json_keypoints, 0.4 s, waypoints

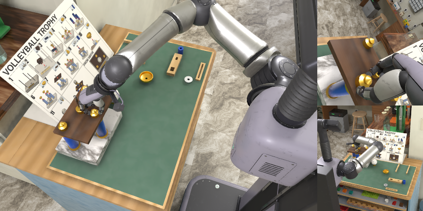R 546 19 178, 0 0 -100, 93 37 0, 11, tips 13 23 104, 13 56 105, 6 37 53, -8 35 47. Base. Camera 207 372 866, 19 -53 -83, -94 -33 -1
{"arm": {"points": [546.7, 19.0, 297.9, 532.2, 13.1, 178.0, 560.6, 24.5, 177.9], "thumb": [12.7, 23.3, 104.4], "index": [13.4, 55.7, 105.1], "middle": [5.8, 37.3, 52.9], "ring": [-8.3, 35.4, 47.4]}, "base": [0.0, 0.0, 0.000]}

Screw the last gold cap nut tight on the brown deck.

{"arm": {"points": [547.0, 19.9, 299.0, 530.3, 13.0, 179.1, 562.9, 26.2, 179.0], "thumb": [3.1, 21.2, 104.5], "index": [22.1, 57.9, 105.0], "middle": [5.8, 37.3, 55.3], "ring": [-8.2, 34.2, 50.9]}, "base": [0.1, 0.0, 0.000]}
